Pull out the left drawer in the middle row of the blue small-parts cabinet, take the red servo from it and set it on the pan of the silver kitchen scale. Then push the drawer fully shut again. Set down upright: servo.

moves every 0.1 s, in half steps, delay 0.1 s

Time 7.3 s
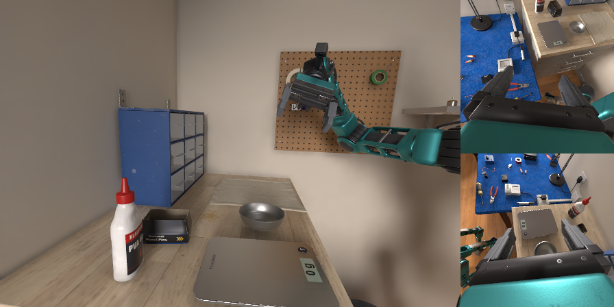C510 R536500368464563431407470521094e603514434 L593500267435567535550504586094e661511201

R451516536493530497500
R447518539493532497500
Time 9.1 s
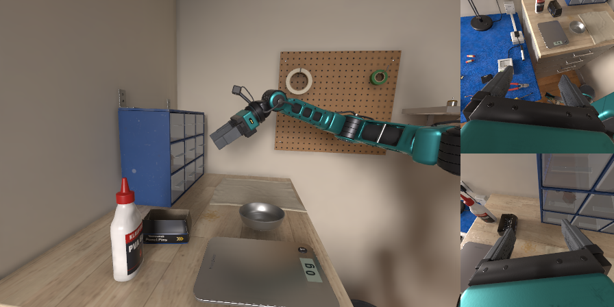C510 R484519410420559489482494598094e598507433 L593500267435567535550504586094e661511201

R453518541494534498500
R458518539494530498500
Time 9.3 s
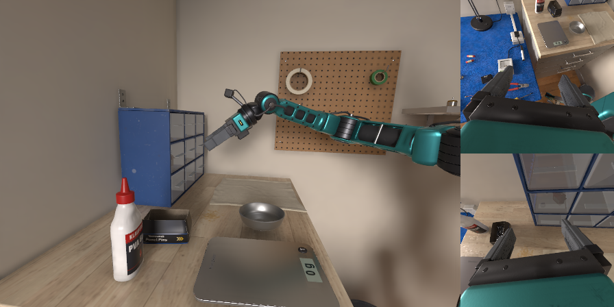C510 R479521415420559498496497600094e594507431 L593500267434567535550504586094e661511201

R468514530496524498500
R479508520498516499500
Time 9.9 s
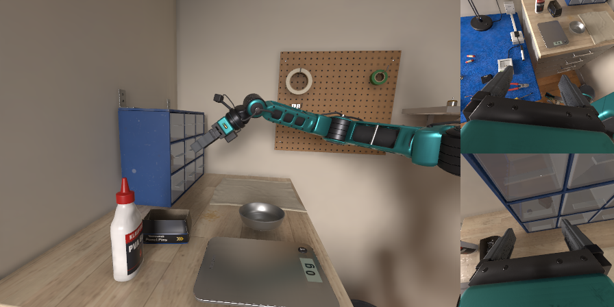C510 R472524421421561510513500599094e586508427 L593500267435567535550504586094e661511201

hold
R493506501
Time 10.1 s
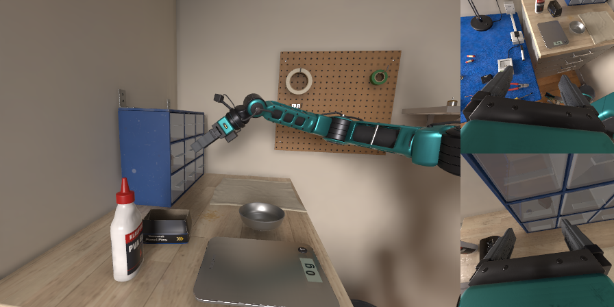C510 R472524421421561510513500599094e586508427 L593500267435567535550504586094e661511201

R481516503
R468530504
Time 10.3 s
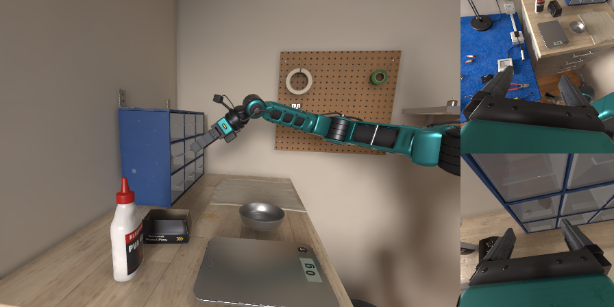C510 R471525421421561510513500599094e585508427 L593500267434567535550504586094e661511201

R457540506
R458536509
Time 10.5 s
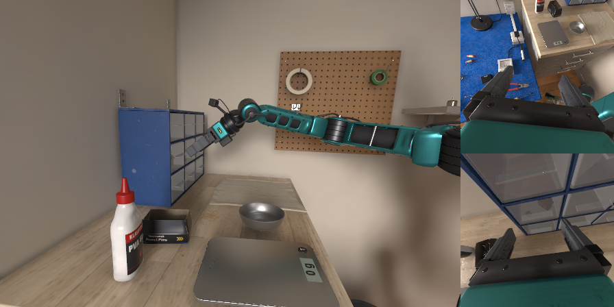C510 R468528422421561510513500599094e583509426 L593500267434567535550504586094e661511201

R465526507501500503496
R472516504
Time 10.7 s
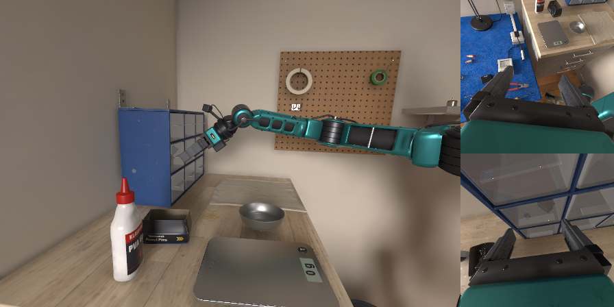C510 R462533423421561510513500599094e579510423 L593500267435567535550504586094e661511201

R478510502500500500500
R485506500500500500506
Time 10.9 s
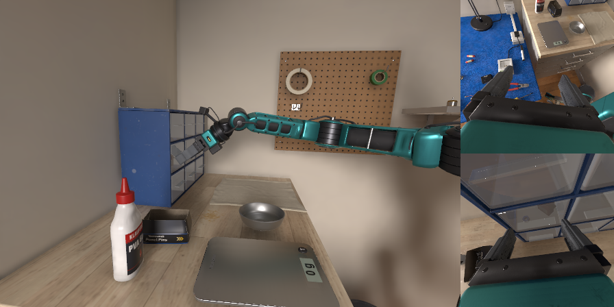C510 R459534423421560510512500599090e576511421 L593500267434567535550504586094e661511201

R495502502500500500514
hold
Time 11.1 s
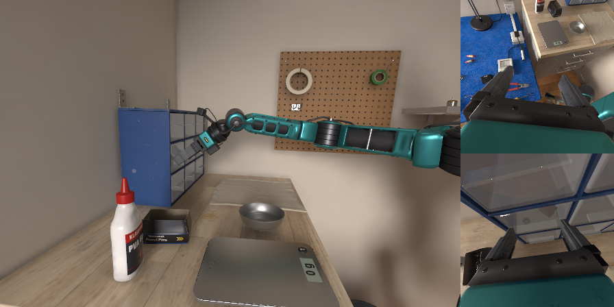C510 R458535423421560510512500599090e574511420 L593500267435567535550504586094e661511201

R500500500500500500468
hold
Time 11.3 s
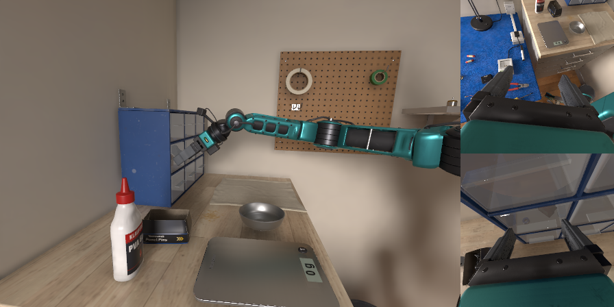C510 R458535423421560510512500599094e574511420 L593500267434567535550504586094e661511201

hold
hold
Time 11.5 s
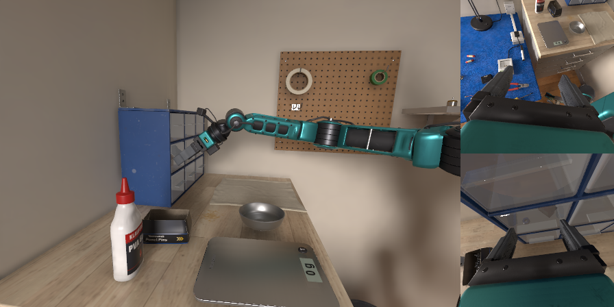C510 R458535423421560510512500599083e574511420 L593500267435567535550504586094e661511201

hold
hold
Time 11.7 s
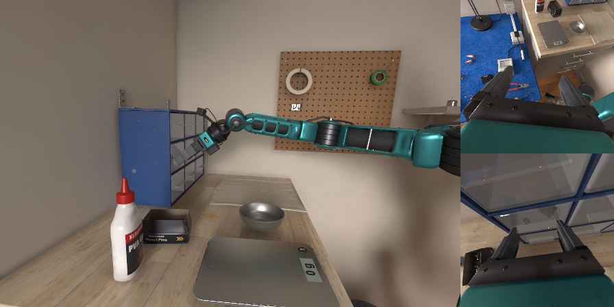C510 R458535423421560510512500599075e574511420 L593500267435567535550504586094e661511201

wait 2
R512500498
R525500497
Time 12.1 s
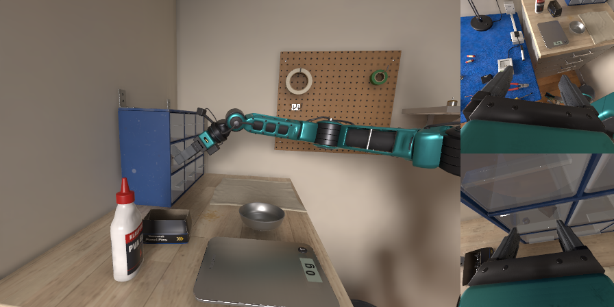C510 R458535423421560510512500599075e574511420 L593500267435567535550504586094e661511201

R538500496
R548500494
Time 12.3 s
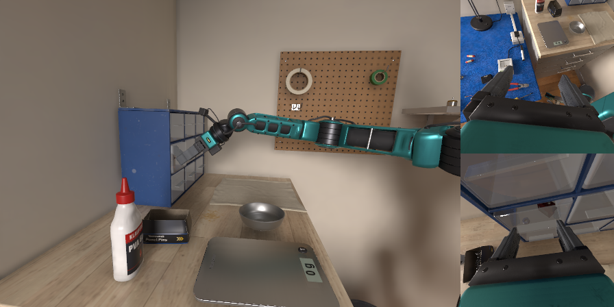C510 R460535423421560510512500599075e577510422 L593500267435567535550504586094e661511201

R559500494
R564500491
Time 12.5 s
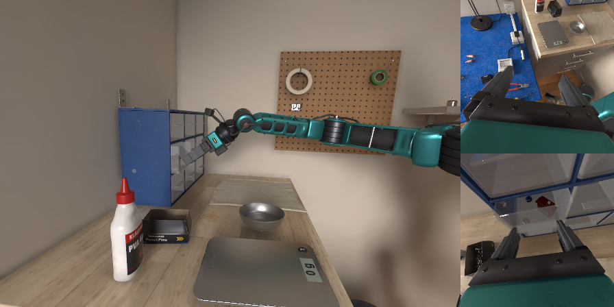C510 R465535422421560510512500599075e582509425 L593500267435567535550504586094e661511201

R566500492e560486527
R564500491e557492523
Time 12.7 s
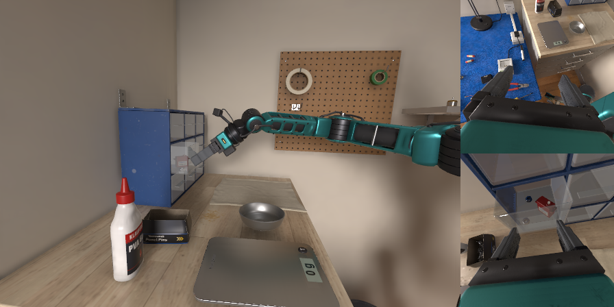C510 R473535421421560510513500599075e589506429 L593500267435567535551504586094e661511201

R559500494
R550500494
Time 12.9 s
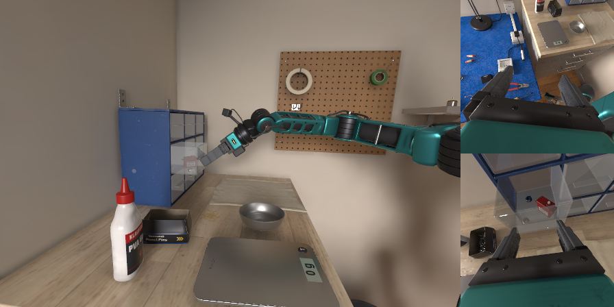C510 R480535421421560510513500599075e595505431 L593500267435567535551504586094e661511201

R536500495
R523500496
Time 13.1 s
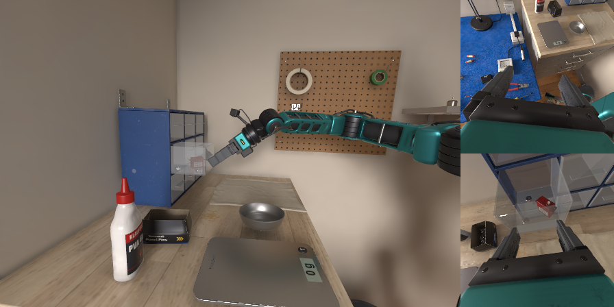C510 R486535420421560510513500599075e600504433 L593500267435567535551504586094e661511201

R512500498
hold
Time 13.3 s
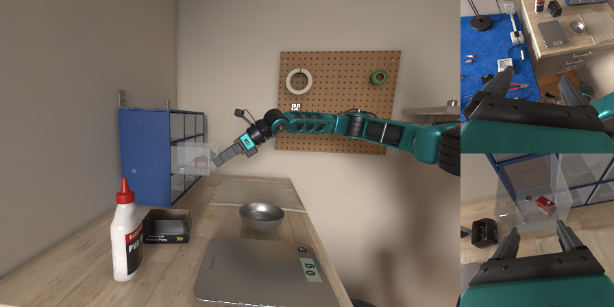C510 R488535419421560510513500599075e603503434 L593500267435567535550504586094e661511201

hold
R500500500498500499514
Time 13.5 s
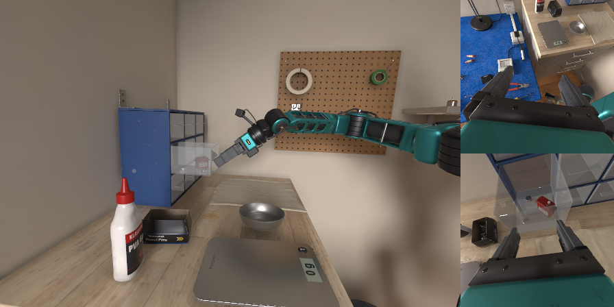C510 R489535419421560510513500599075e603503434 L593500267435567535550504586094e661511201

R500500500498500499513
hold
hold
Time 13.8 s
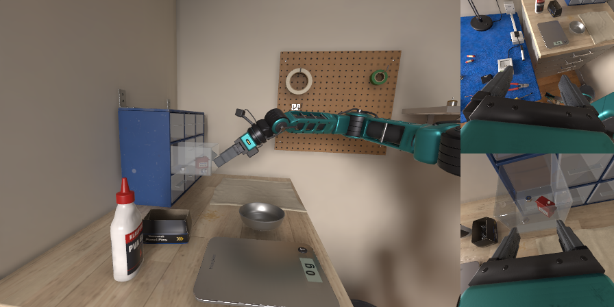C510 R489535419421560510513500599078e603503434 L593500267435567535550504586094e661511201

hold
hold
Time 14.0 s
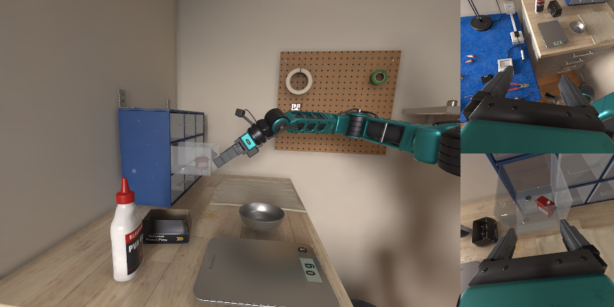C510 R489535419421560510513500599088e603503434 L593500267435567535550504586094e661511201

R500498500
R506496500
R512492498
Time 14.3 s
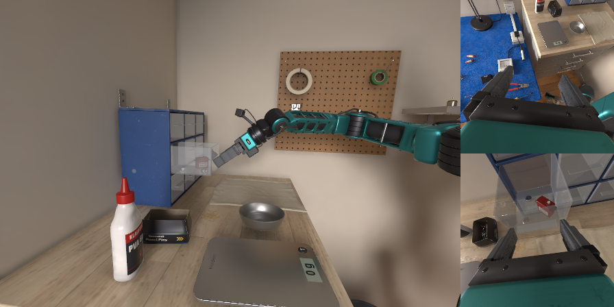C510 R489535419421560510513501599088e603503434 L593500267435567535550504586094e661511201

R514490497
R512492498
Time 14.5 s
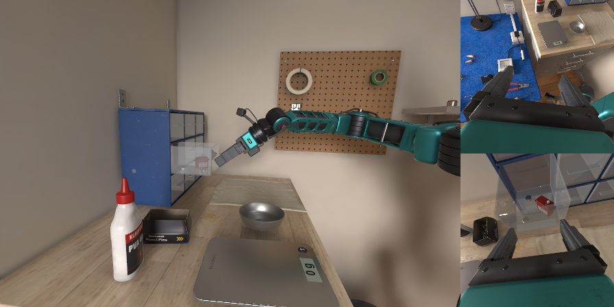C510 R490534419421560510513500599088e604503434 L593500267435567535550504586094e661511201

R506494500
hold
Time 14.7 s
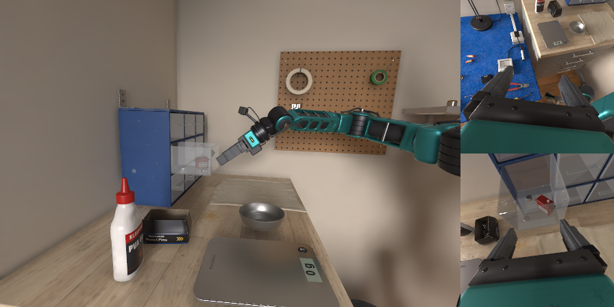C510 R491533419421560510513501599088e606503434 L593500267435567535550504586094e661511201

hold
hold
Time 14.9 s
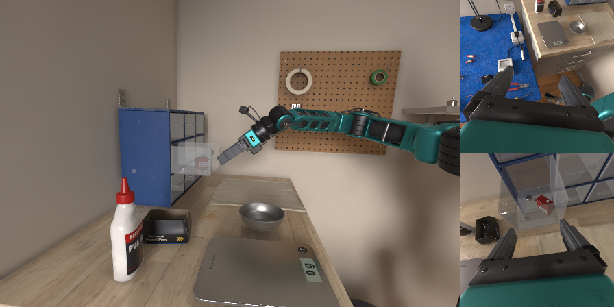C510 R492532419421560510513501599088e606503434 L593500267435567535550504586094e661511201

R500498500 L500496500
R500488500e500488500 L500488500e500488500
R500474500e500474500 L500474500e500474500
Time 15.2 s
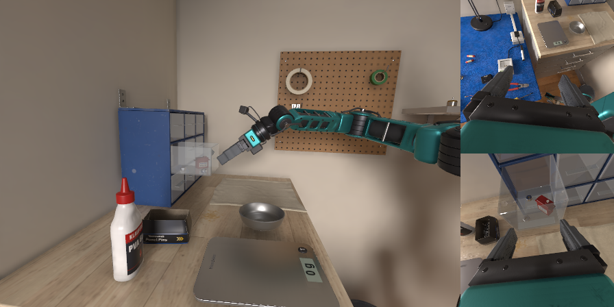C510 R492532419421560510513501599088e606503434 L593500267435567535550504586094e661510201

R500462500e500464500 L500462500e500462500
R500454500e500462500 L500452500e497456501
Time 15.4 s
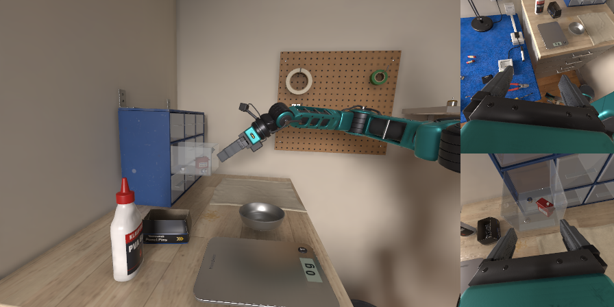C510 R492529419421560510513501599088e606500434 L593497267435567535550504586094e661508201

R500456500e500462500 L500456500e497458501
R500458500e500462500 L500458500e500460500
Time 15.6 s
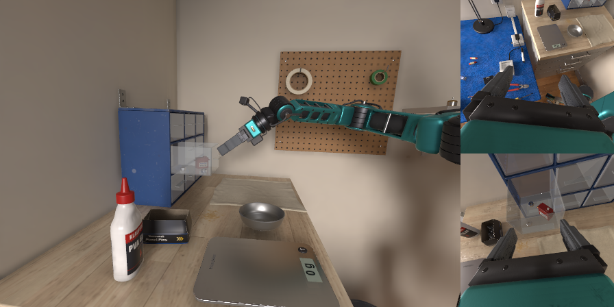C510 R492524419421560510513501599088e606496434 L593492267435567535550504586094e660503201

R500464500e500464500 L500464500e500464500
R500468500e500466500 L500468500e500466500
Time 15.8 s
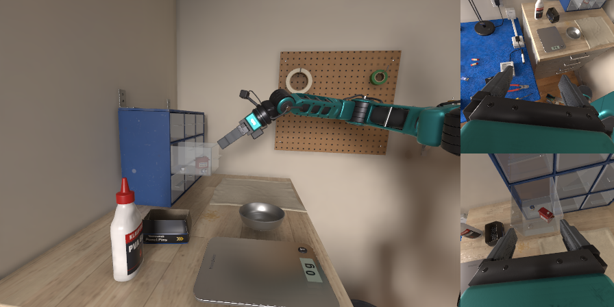C510 R492519419421560510513501599088e606491434 L593487267435567535550504586094e660498201

R500464500e500464500 L500466500e500464500
R500460500e500462500 L500462500e500462500
